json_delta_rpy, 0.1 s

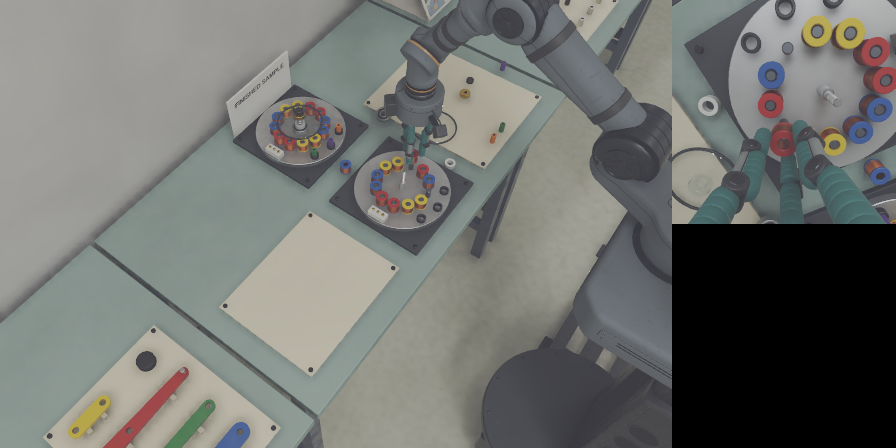R 612 -62 931, 0 0 -100, -26 97 0, 26. Base. Camera 177 755 2035, 35 -42 -84, -79 -61 -2

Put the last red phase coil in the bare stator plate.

{"arm": {"position": {"x": -1.0, "y": 0.6, "z": -2.3}, "grip": 0.14}}
